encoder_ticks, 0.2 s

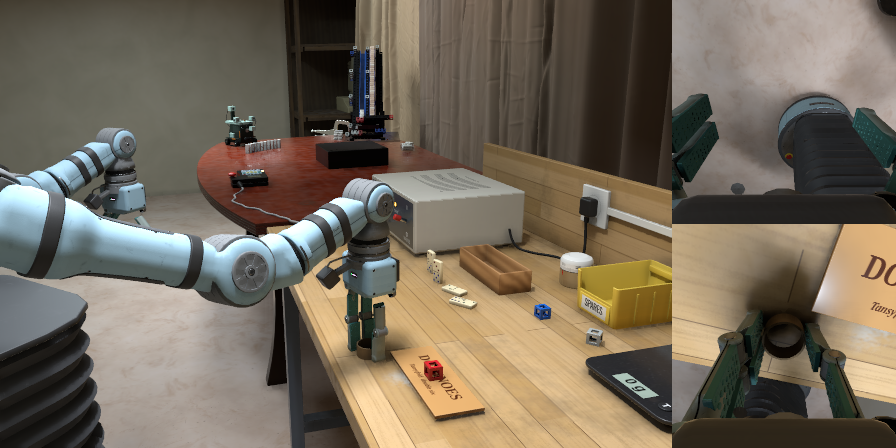R joints 58 22 48 12 -107 15, 511 -389 779, 0 0 -100, -50 -87 0, 39. L joints 67 0 45 0 -112 0, 552 212 829, 0 0 -100, 0 -100 0, 120. Torso joints 218. Camera -227 -792 1211, 82 51 -27, 52 -85 -3
2705,2298,2593,2186,827,2215,39,2806,2048,2565,2048,773,2049,120,218

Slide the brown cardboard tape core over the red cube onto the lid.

2705,2297,2594,2185,825,2216,35,2806,2048,2565,2048,773,2049,120,218
